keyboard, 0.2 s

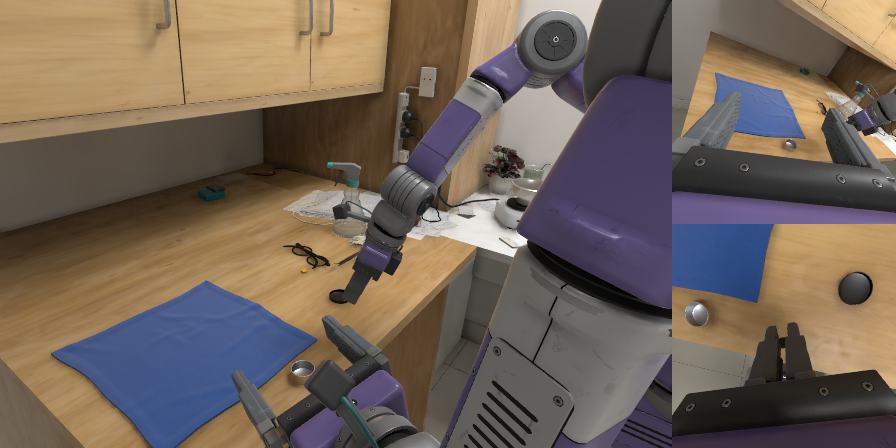R 50 438 696, -35 93 9, 24 0 97, 11. L -32 299 349, -54 7 84, 80 -26 54, 94. Camera 1279, 2 40 92, 100 -4 0

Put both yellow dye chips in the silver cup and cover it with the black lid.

R> a22 f9 s40 x11
